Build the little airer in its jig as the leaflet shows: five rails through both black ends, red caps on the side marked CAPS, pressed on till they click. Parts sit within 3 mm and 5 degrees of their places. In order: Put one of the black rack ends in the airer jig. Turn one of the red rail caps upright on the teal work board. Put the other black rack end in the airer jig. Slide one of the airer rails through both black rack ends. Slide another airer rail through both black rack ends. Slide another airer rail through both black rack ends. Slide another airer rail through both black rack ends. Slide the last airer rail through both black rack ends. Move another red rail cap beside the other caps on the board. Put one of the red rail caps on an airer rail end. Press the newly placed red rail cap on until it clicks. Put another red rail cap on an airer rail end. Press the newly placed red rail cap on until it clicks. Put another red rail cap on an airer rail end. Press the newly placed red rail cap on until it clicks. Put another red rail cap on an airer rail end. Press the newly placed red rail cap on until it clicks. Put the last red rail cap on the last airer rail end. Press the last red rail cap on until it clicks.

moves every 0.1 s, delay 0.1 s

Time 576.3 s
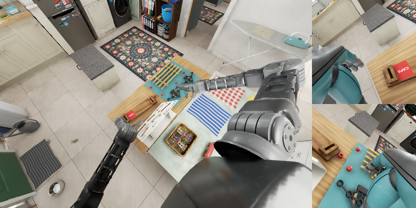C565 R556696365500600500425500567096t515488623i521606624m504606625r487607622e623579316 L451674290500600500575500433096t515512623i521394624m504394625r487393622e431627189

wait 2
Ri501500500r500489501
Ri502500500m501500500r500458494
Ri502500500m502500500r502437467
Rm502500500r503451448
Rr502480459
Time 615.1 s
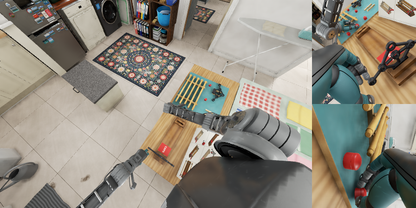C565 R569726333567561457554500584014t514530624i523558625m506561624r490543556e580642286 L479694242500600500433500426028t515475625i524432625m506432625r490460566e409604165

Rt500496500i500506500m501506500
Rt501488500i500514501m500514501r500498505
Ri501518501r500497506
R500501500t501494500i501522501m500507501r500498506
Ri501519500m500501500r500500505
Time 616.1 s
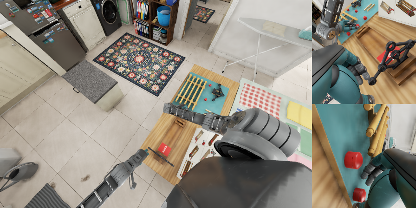C565 R568727333567561457554500584045t515518624i523581624m507575625r490540566e580642286 L479694242500600500433500426028t515475625i524432625m506432625r490460566e409604165

R495480507i502500501e510496506 L500498500
R504472516501497504500i500494500e526490508 L499488501
R517469524501494508500i499493500 L498476502
R533471530502492511500i499494500 L499462506
R542474533502490513500 L502452511500499500500e491480504
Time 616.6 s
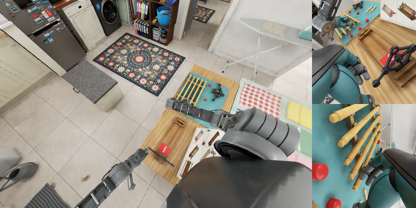C565 R572714341564567462548503587043t515518624i524577625m507575625r490540566e591638289 L478687243500600500433500426028t515475625i524432625m506432625r490460566e408601164

R546476535503489514500 L514454521500496500500e495490517
R547476535503489515500 L525462531500493500500
R548475533503490514500 L534467538500492500500
R548474532503490514500 L537470540500492500500
R550475530503489514500 L536473541500492500500
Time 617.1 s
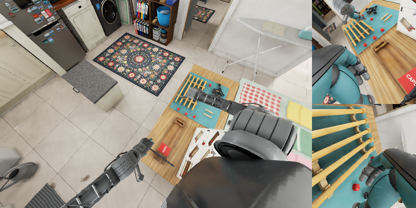C565 R597701360550584478528509596042t515518624i524575625m507575625r490540566e620619289 L490665258500600500441500419028t515475625i524432625m506432625r490460566e407600176

R552474528503489514500 L535473541500492500500e521509554
R552472526503490514500e520481472 L535473541500491500500e524504555
R553470525503490513500e509501465 L536472541501491500500e528502553
R555472521503490513500e503508469 L534473539501492500500
R556471519503490512500e499509480 L532475538500493500500
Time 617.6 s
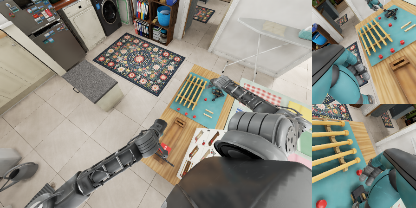C565 R624687375529595490506509599042t515518624i524575625m507575625r490540566e634605277 L509650280500600500455500411028t515475625i524432625m506432625r490460566e420604206

R556472518503491512500e495511492 L525481530500494500500
R555473516503491512500e494508505 L517488520501496500500
R553474514503491512500e498498517 L508495509
R550474515502491511500e499491528
R539479513502492508500e498490530 L500500500
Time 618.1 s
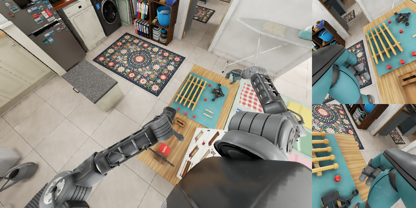C565 R654672385507600498488503599042t515518624i524575625m507575625r490540566e633608276 L519643292500600500461500408028t515475625i524432625m506432625r490460566e432603222

R526486508502495506500
R513494503
R504498501500499500500
hold
hold
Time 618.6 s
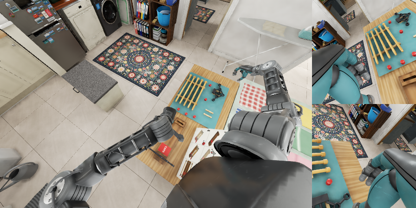C565 R663666388500600500481500598042t515518624i524575625m507575625r490540566e632604286 L519642292500600500461500408028t515475625i524432625m506432625r490460566e432603222

R500501500
R500504499e500503500 L500503500e500504500
R500509500e500509500 L500509500e500509500
R500515500e500516500 L500515500e500515500
R500520500e500520500 L499520500e500520500
R500525500e499522501 L500525500e501523499
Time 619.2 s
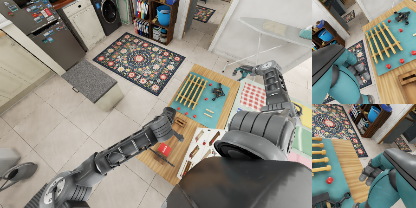C565 R669668387500600500482500598042t515518624i524575625m507575625r490540566e637606284 L524644291500600500461500408028t515475625i524432625m506432625r490460566e437605221

R500525500e499522501 L500525500e501522499
R500523500e499521501 L500523500e500521500
R500521500e500521500 L500521500e500521500
R500521500e500521500 L500521500e500521500
R500520500e500521500 L500520500e500521500
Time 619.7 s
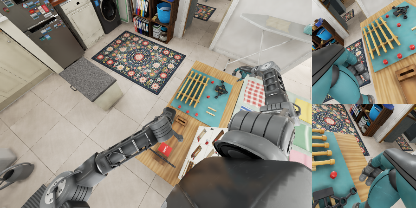C565 R662670387500600500481500598042t515518624i524575625m507575625r490540566e630606285 L518646291500600500461500408028t515475625i524432625m506432625r490460566e431605221

R500520500e500520500 L500520500e500520500
R500519500e500519500 L500519500e500519501
R500519500e500519500 L500519500e500519501
R500519500e500520500 L500519500e500520500
R500520500e500520500 L500520500e500520500
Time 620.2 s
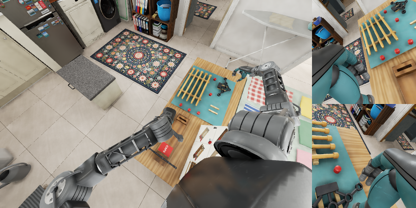C565 R666670392500600500481500598042t515518624i524575625m507575625r490540566e634607290 L522646296500600500461500408028t515475625i524432625m506432625r490460566e435605225

R500520500e500520500 L500520500e500520500
R500519500e500520500 L500519500e500520501
R500517500e501519499 L500517500e500519501
R500513500e502517498 L500513500e500517502
R500507500e502510499 L500507500
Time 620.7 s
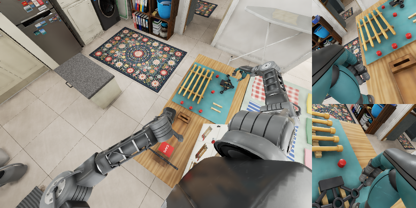C565 R663672389500600500481500598042t515518624i524575625m507575625r490540566e631609287 L519648292500600500461500408028t515475625i524432625m506432625r490460566e431608222

hold
hold
hold
hold
R500502500t500498500i500502500m500502500
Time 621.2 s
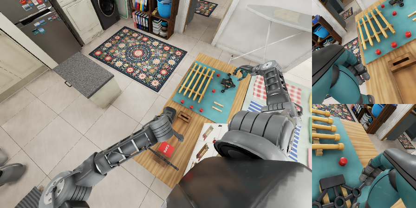C565 R664667388500600500482500598042t515518624i524575625m507575625r490540566e631605286 L518643294500600500460500408028t515475625i524432625m506432625r490460566e430604224

R499510501t500487500i500514500m500514500
R499518501t500475500i500525500m500525500
R499522500t501474499i499523500m500527500
R500523499t501482498
R500522500i500507498
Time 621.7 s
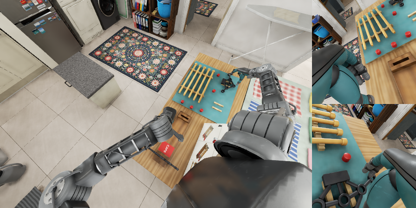C565 R663675389500600500482500598095t515492624i524602626m507603626r490540566e629607288 L518643294500600500460500408028t515475625i524432625m506432625r490460566e431604224

R499520501
R499518501
R500516500i500501500
R501514499
R500513499
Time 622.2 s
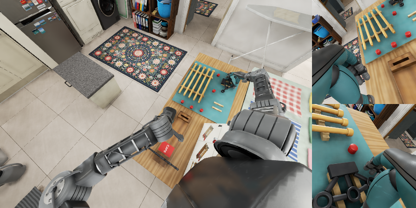C565 R663685389500600500482500598096t516487623i524607624m507606625r490540566e625610293 L518643294500600500460500408028t515475625i524432625m506432625r490460566e431604224

R499508500
hold
hold
Rt499505501i500495501m500495500
R501500500
Rt500509501i500493501m500495500
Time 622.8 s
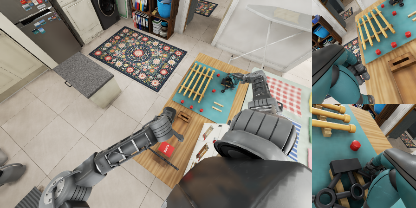C565 R663688389500600500482500598096t515490624i524603625m507604625r490540566e624611295 L518643294500600500460500408028t515475625i524432625m506432625r490460566e431604224

Rt500507501i500494500m500495500
Rt500506500i500495500m500495500
Rt500499500i500496500m500495500
R500499500t500499500i500495500m499500500
Ri500495500m500501500
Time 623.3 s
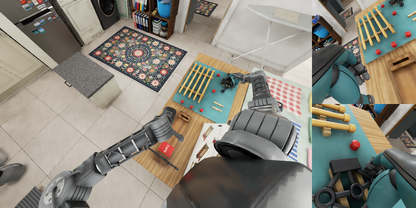C565 R663688389500600500482500598086t515495624i523594625m507598625r490540566e624611295 L518643294500600500460500408028t515475625i524432625m506432625r490460566e431604224

Ri500496500
Rt500502500i501500500m500499500
Rt500511501i500496500m500495500r500500499
Rt501519502i499492500m500491500r500500497
R500500500t501524501i499488500m500488500
Rr500500497
Rt501524501i499487500m499487500r500500497
Rr500500497
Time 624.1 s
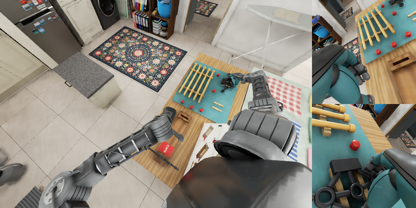C565 R663688388500600500482500598081t515498624i524590625m507597625r490540563e624611295 L518643294500600500460500408028t515475625i524432625m506432625r490460566e431604224

R500496501r500500497
R499493501
R500491500m500489500r500501497
R500490500
R500489501
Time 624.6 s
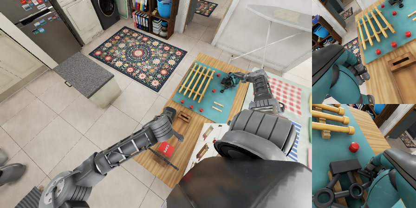C565 R663685388500600500482500598079t515498625i523590625m506595625r490541559e625611293 L518643294500600500460500408028t515475625i524432625m506432625r490460566e431604224

R501489501r500501499
R501493501501500501500
hold
Rm500493499r500501499
hold
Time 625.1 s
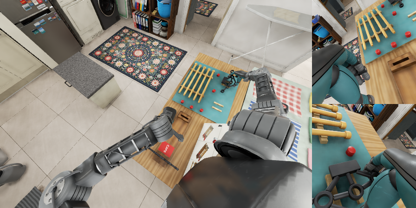C565 R663682389500600500482500598078t514499625i523590625m506593625r490542557e626610292 L518643294500600500460500408028t515475625i524432625m506432625r490460566e431604224

R500498500
R499494500
R499490500
R498488499
R498487499
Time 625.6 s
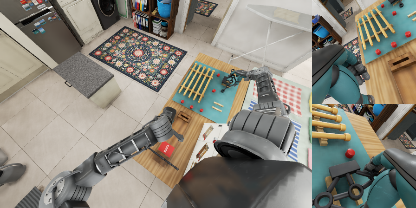C565 R663679389500600500482500598078t514499625i523590625m507593625r490543556e627610290 L518643294500600500460500408028t515475625i524432625m506432625r490460566e431604224

R498487499i500486500m499495500
R498488501
R499493501
hold
R500499500
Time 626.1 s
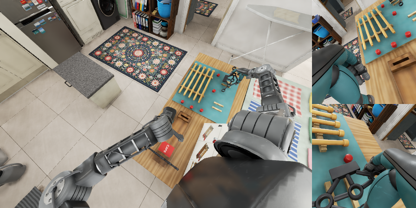C565 R662674388500600500482500598077t514499625i524591625m507592625r490543556e629609287 L518643294500600500460500408028t515475625i524432625m506432625r490460566e431604224

hold
R500497500499500500500
R495490500497503500500
R489482501495506500500t503522500i499485500e510488493
R484476501493508501500
R479473499491510501500e508488495
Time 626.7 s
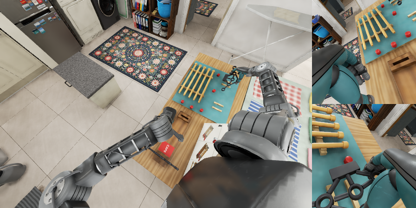C565 R659670388500600496487504599077t514499625i524591625m507592625r490543556e631606285 L518643294500600500460500408028t515475625i524432625m506432625r490460566e431604224

R471475495489511501500e500502494
R465481489489512501500e498508493
R460488483489513501500e500505490
R459493478488513500500e498508491
R458496477488512500500e495513493
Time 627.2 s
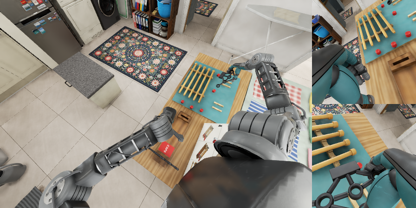C565 R643659383496597478508523597076t515500625i523591625m506592625r490543556e633606281 L518643294500600500460500408028t515475625i524432625m506432625r490460566e431604224

R457497477488512501500
R457497477488512501500
R457497478488512501500
R456497478488513502500
R456496478488513501500e498501506
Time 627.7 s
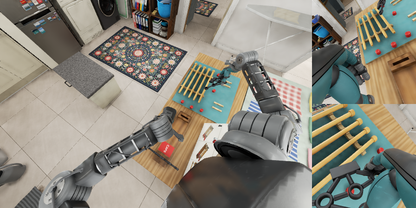C565 R619657369489590459529542586076t516500625i523591625m506592625r490543556e631609279 L519643294500600500460500408028t515475625i524432625m506432625r490460566e431604224

R457496478488512501500t500521501m499496501e500496508
R458497478488512501500e498498509
R459497476488513501500e496501510
R459497475487513501500e500495511
R462498473486515501500e503488512
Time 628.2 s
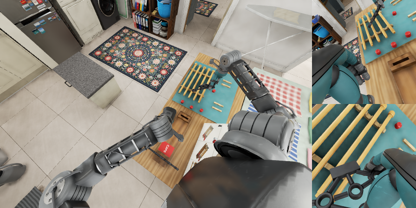C565 R595656356476580445548559565076t515500625i523591625m506592626r490543556e630610282 L518644294500600500460500408028t515475625i524432625m506432625r490460566e431604224

R465498472485516502500e503488511
R469501471484517502500e503489509
R473503470484517501500e504489507
R477504470484517501500e502496502
R479504471484517501500e501499499
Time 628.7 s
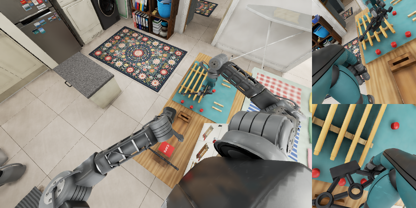C565 R576655340457563435562573530076t515500625i523591625m506592626r490543556e632604287 L518644294500600500460500408028t515475625i524432625m506432625r490460566e431604224

R481504471484517502500t499520500i500484500m500496500e502497497
R484505472484517501500e502502492
R487506473484517501500e500509487
R487505473484517501500
R488504473485517501500
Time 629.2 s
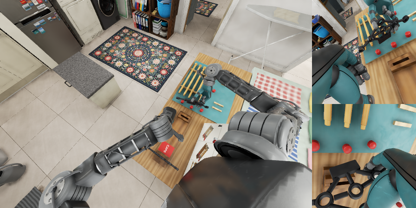C565 R566657324436543437564576487076t515500625i524591625m507592626r490543556e632605284 L518643294500600500460500408028t515475625i524432625m506432625r490460566e430604224

R488504473486515501500
R488507475489512501500
R488511479492508500500
R490513483496504500500
R492512488
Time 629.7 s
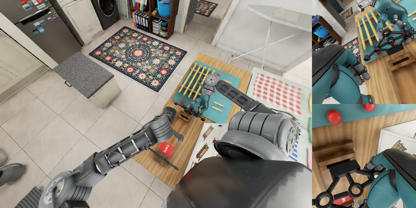C565 R558660311420529447556570455076t515500625i524591625m507592626r490543556e632610274 L518643294500600500460500408028t515475625i524432625m506432625r490460566e431604224

R496507494
R498502499
hold
hold
Rt501520500
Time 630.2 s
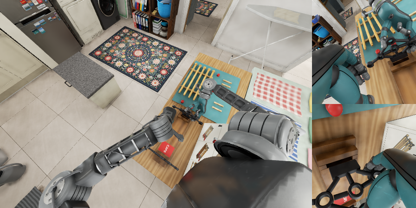C565 R556664308420528447555569453076t515500625i524591625m507592626r490543556e631612272 L518643294500600500460500408028t515475625i524432625m506432625r490460566e431604224

Re506488507
Re511476515
Re512472518
Re510473518
Re507478515
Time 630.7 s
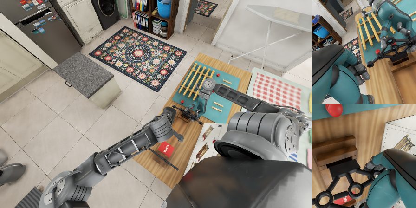C565 R556664308420528447555570454076t515500625i524591625m507592626r490543556e634604278 L518644294500600500460500408028t515475625i524432625m506432625r490460566e430604224

hold
hold
hold
R500503500499499501500
R500505500497499502500e496509500
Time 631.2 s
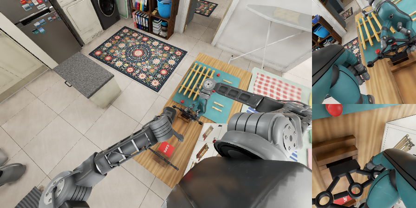C565 R556664308420528447555570454076t515500625i524591625m507592626r490543556e636598281 L518643294500600500460500408028t515475625i524432625m506432625r490460566e431604224

R500506500497498503500e494514498
R499506500497498503500e494513499
Re496508500
hold
hold
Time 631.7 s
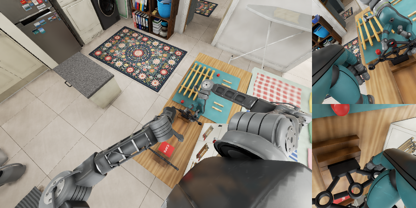C565 R555667308420522444553569452076t515501625i524591625m507592626r490543556e634604282 L518643294500600500460500408028t515475625i524432625m506432625r490460566e431604224

R500502500
R500503500500499500500
R500504501
R500505501
hold
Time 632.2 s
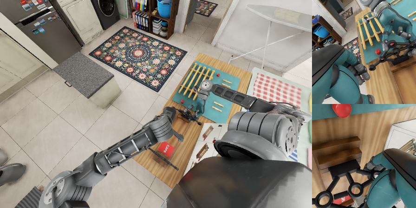C565 R555668308421522443554569452076t515500625i524591625m507591626r490543556e633604282 L518643294500600500460500408028t515475625i524432625m506432625r490460566e431604224

hold
hold
R501503501i498483501
R501506501
R500506500
R500505500
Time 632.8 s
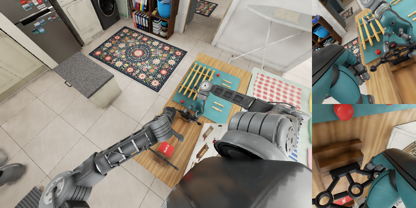C565 R556670308421522443554569452076t515500625i524591625m507591626r490543556e633605283 L518643294500600500460500408028t515475625i524432625m506432625r490460566e431604224

R501503500
hold
R500500500
R500500500
R500501500t500515501i499487500m500497500
Rt500505500i500496500m500499500
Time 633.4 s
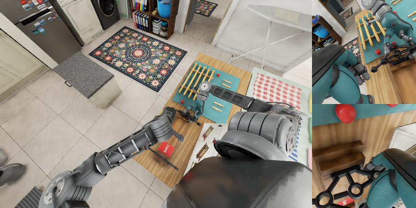C565 R556672308421522443554569452076t515500625i524591625m506591626r490543556e632605283 L518643294500600500460500408028t515475625i524432625m506432625r490460566e431604224

R500502500t500499500i500501500m500501500
R501502499t500497500i500503500m500503500
R502502499t500495500i500505500m500505500
R503502498t500490499i500513499m500516500r500498504
R504502499t500490498m500513500r500497506
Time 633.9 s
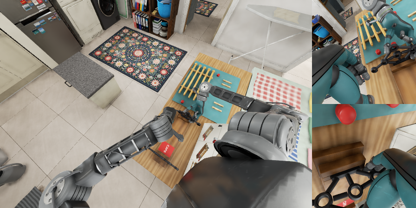C565 R556673307421522443554569452087t515494624i524596625m507596626r490543556e632605283 L518643294500600500460500408028t515475625i524432625m506432625r490460566e431604224

R509500504t500494498m500507499r500497507
R514497509500499500500t500499499i501508497r500499506
R516493515501498501500t500501500i500502499
R516491522503495502500r500501502
R510486532508489504500i500502499
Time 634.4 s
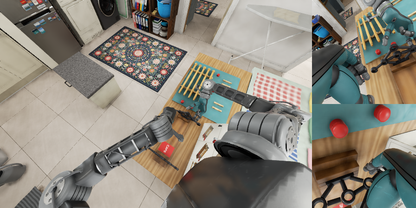C565 R562671312422522442554570454096t515487622i523604625m507606625r490540565e633604283 L518643294500600500460500408028t515475625i524432625m506432625r490460566e430604224

R504480542512482506500
R500479544513479507500r500500501
R499481542514479508500
R500485538514479508500
R501488536514479507500
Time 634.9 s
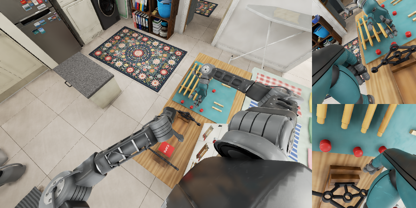C565 R565662333442529424554584491096t515488623i523602626m507606625r490540566e629599299 L518643294500600500460500408028t515475625i524432625m506432625r490460566e431604224

R501491535514478507500
R501493533514478508500
R501495531514479508500e493487516
R503497530514479508500e494487514
R503498530515479508500
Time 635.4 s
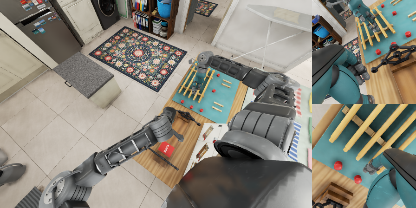C565 R567658351471544415536587533096t515488623i523602626m507606625r490540566e624592311 L518643294500600500460500408028t515475625i524432625m506432625r490460566e431604224

R503498530515479507500
R502499529514479507500
R501499528514479508500
R502499527514479508500
R503498527515478508500
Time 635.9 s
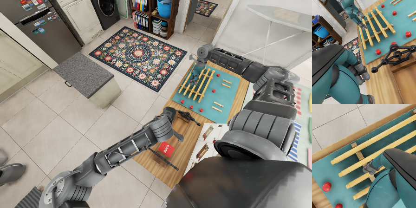C565 R570658368496564423504577564096t515488623i523602626m507606625r490540566e621588315 L518643294500600500460500408028t515475625i524432625m506432625r490460566e431604224

R503498528515478508500
R503498527514479507500
R503498526514479507500e500500500
R503498526514479508500
R504499527514479508500
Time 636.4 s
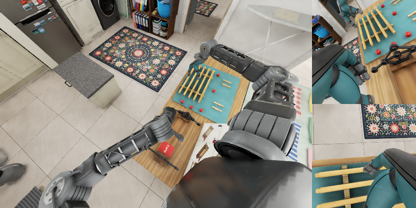C565 R572658383513583446465555576096t515488623i523602626m507606625r490540566e621589316 L518643294500600500460500408028t515475625i524432625m506432625r490460566e431604224

R504499528514479508500
R504499528515479508500
R504499527515479508500
R504500525514479507500
R504501524513480507500
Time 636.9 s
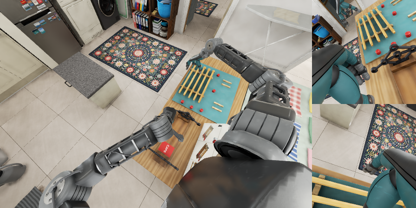C565 R574658400515596476430528565096t515488623i523602626m507606625r490540566e620592315 L518644294500600500460500408028t515475625i524432625m506432625r490460566e431604224

R503500520510484505500e494503504
R502500513507490503500e496501504
R501500507504495502500
hold
hold
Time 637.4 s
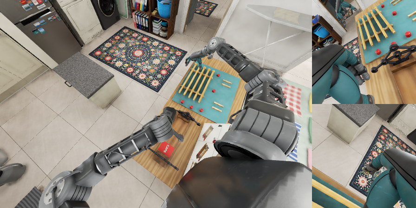C565 R575658408511599493416514552096t515488623i523602625m507606625r490540566e617594317 L518643294500600500460500408028t515475625i524432625m506432625r490460566e431604224

R501500500
hold
hold
Ri501504499
hold
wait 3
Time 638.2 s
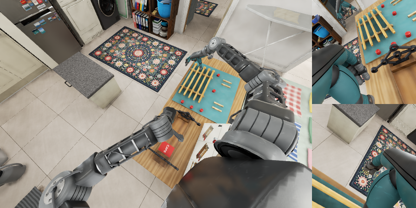C565 R576658408512599493416514552096t515488623i524606624m507606625r490540566e617595317 L518643294500600500460500408028t515475625i524432625m506432625r490460566e431604224

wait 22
R499500500
R497500501 B499499499
R494500502500499500500 B499499497
R492500503 B498500495
R488500503500498500500 B497500493
R485500503500498500500 B497500492
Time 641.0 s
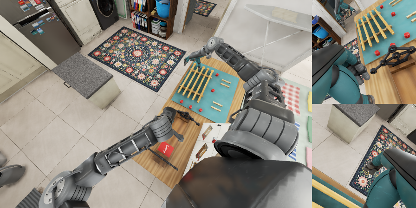C565 R573658408512599493415514551096t515488623i524606624m507606625r490540566e616594318 L519643294500600500460500408028t515475625i524432625m506432625r490460566e430604224

R483499505500498500500 B496499490
R479500505500498500500 B496499488
R479500506500498500500 B495499487
R476501505500497500500 B495499486
R474500506500497500500 B495499485
